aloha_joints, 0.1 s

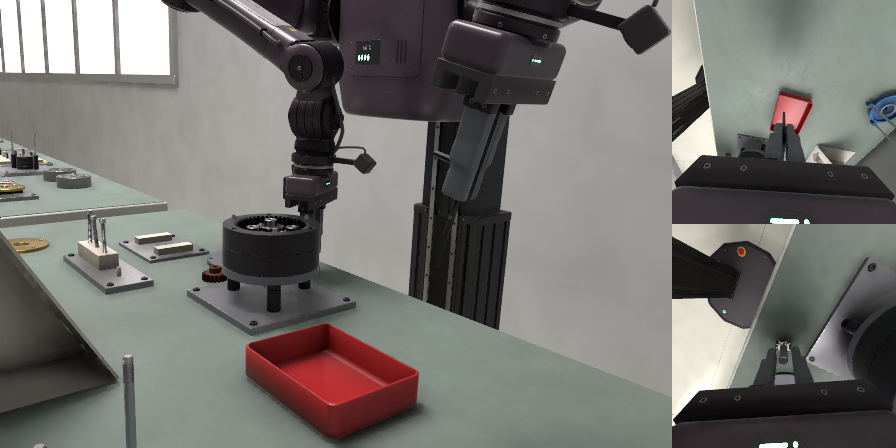R joints 98 4 -119 120 -62 -7 82, 276 2 43, 1 0 -100, 86 50 0, 21. L joints 142 70 -144 91 -80 29 24, 459 428 222, 4 -26 -97, 99 14 0, 5. Torso joints 780. Base. Camera 855 725 293, -64 -74 -22, -76 65 4
[2.480, 1.223, -2.507, 1.583, -1.399, 0.512, 0.418, 0.04, 1.716, 0.077, -2.070, 2.099, -1.078, -0.118, 1.430, 0.19, 0.780, 0.000, 0.000, 0.000]

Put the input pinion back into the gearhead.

[2.480, 1.223, -2.507, 1.583, -1.399, 0.512, 0.418, 0.00, 1.716, 0.077, -2.070, 2.100, -1.078, -0.118, 1.430, 0.00, 0.780, 0.000, 0.000, 0.000]
